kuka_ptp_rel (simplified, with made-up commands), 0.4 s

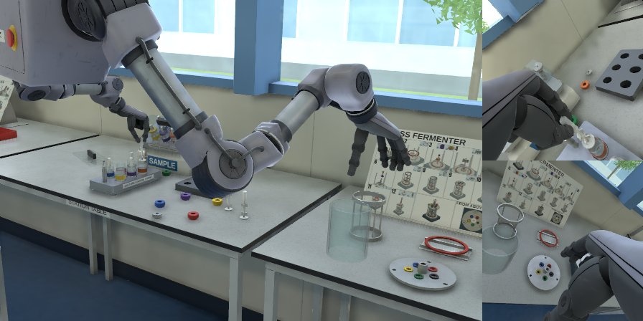R joints 18 28 105 24 -85 11, 551 -419 1104, 0 0 -100, 100 -9 0, 96, tips 15 -12 123, 26 105 124, 5 106 125, -16 106 122, -40 102 103. L joints 6 50 74 71 -45 -28, 502 589 970, 13 -6 -99, -98 12 -14, 2, tips 15 -36 124, 21 -57 126, 5 -50 123, -12 -43 56, -28 -40 51. Torso joints 609. Base. Camera -370 -1117 1425, 60 76 -27, 79 -61 3

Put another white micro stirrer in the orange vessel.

L: PTP_REL {A1 -0.14, A2 -0.47, A3 -0.28, A4 -0.15, A5 0.35, A6 -0.40}
L: GRIP(0.0)
